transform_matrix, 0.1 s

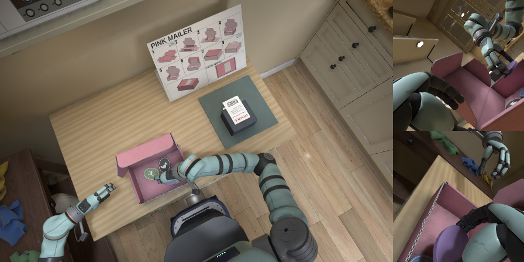R 372 9 975, 0 -1 -100, 33 95 -1, 62, tips 14 5 104, 17 79 105, 4 81 105. L 429 231 1009, 21 -63 -74, -23 71 -67, 40, tips 13 -13 105, 17 -65 105, 3 -65 105. Base. Camera 262 -54 1940, 24 -12 -96, -45 -89 0
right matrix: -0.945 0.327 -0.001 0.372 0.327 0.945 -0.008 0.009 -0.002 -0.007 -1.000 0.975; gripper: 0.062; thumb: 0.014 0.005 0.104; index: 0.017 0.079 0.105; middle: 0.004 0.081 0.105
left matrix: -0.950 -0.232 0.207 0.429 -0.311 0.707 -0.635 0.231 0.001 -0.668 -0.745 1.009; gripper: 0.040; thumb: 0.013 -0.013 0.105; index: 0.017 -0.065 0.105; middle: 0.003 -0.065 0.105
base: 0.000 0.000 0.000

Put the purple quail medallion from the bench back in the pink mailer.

right matrix: -0.950 0.311 0.001 0.373 0.311 0.950 -0.002 0.043 -0.002 -0.001 -1.000 0.973; gripper: 0.048; thumb: 0.014 0.025 0.102; index: 0.016 0.066 0.106; middle: 0.004 0.072 0.105
left matrix: -0.950 -0.232 0.207 0.429 -0.311 0.707 -0.635 0.231 0.000 -0.668 -0.744 1.009; index: 0.017 -0.066 0.105; middle: 0.002 -0.066 0.106
